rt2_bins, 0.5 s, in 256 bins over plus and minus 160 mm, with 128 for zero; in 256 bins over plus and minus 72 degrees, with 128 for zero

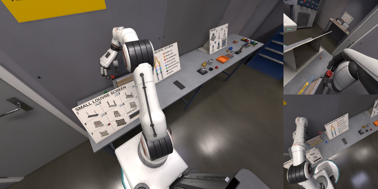R 639 -39 233, 0 0 -100, -13 99 0, 34, tips 21 39 176, 33 94 178, 9 95 178, -14 57 94, -31 56 85. Base. Head -34 52. Camera 5 114 778, 51 -34 -79, -56 -83 0

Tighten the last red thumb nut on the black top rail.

0 128 128 128 128 128 128 214 128 133 128 128 122 128 128 123 128 128 128 128 128 128 128 128 128 128 128 128
